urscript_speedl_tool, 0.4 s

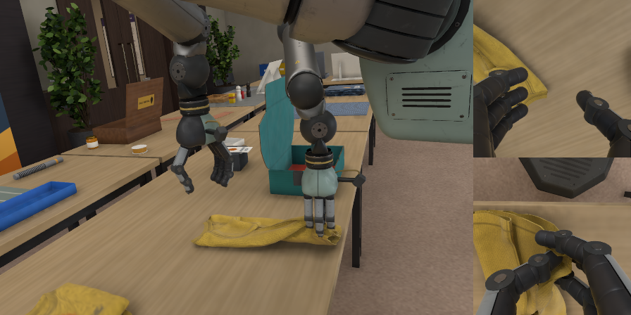R 156 410 735, 0 100 -2, -29 -2 -96, 0, tips 0 2 139, 23 -7 140, 0 17 149, -23 -6 140. L -94 265 710, 0 100 1, -84 0 -55, 53, tips 0 36 145, 23 -34 146, 0 -34 146, -23 -35 146. Base. Camera 480, -3 30 96, 100 9 0

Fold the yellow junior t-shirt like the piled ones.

speedl(in_tool([-0.001, 0.008, -0.006, 0.00, 0.00, 0.00]), a=5) # right
rq_move(255) # right
set_thumb([0.000, 0.000, 0.000]) # right
set_index([0.000, 0.000, 0.000]) # right
set_middle([0.000, 0.000, 0.000]) # right
set_ring([0.000, 0.000, 0.000]) # right
speedl(in_tool([0.000, 0.000, 0.000, 0.00, 0.00, 0.00]), a=5) # left
rq_move(147) # left
set_thumb([0.000, 0.000, 0.000]) # left
set_index([0.000, 0.000, 0.000]) # left
set_middle([0.000, 0.000, 0.000]) # left
set_ring([0.000, 0.000, 0.000]) # left
set_base([0.000, 0.000, 0.000])
